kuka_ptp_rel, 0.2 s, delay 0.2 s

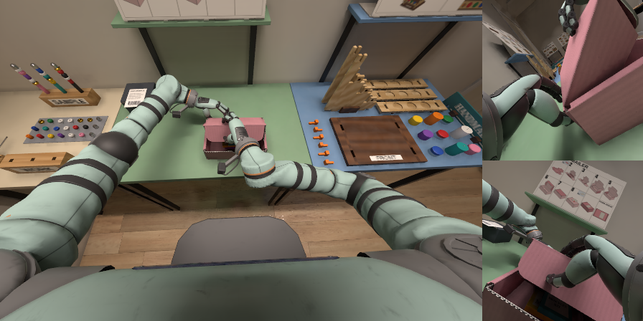R joints 39 27 -61 125 -1 -86 111, 448 29 132, 55 41 -73, 80 -1 60, 39, tips 15 13 105, 18 64 105, 3 66 105. L joints 62 22 -35 40 139 -94 -50, 560 55 47, -21 -42 -88, -5 91 -42, 33, tips 13 -16 105, 17 -63 105, 3 -62 105. Torso joints 240. Base. Camera 128 -3 545, 45 -3 -89, -4 -100 1

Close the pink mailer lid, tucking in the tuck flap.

R: PTP_REL {A1 -1.13, A2 -1.98, A3 1.08, A4 -0.67, A5 4.70, A6 -3.32, A7 -1.69}
R: GRIP(40.2)
R: SET_thumb({thumb_x -0.3, thumb_y -1.0, thumb_z 0.0})
R: SET_middle({middle_x 0.0, middle_y 1.3, middle_z 0.1})
L: PTP_REL {A1 0.00, A2 0.03, A3 0.00, A4 0.07, A5 0.00, A6 0.01, A7 0.04}
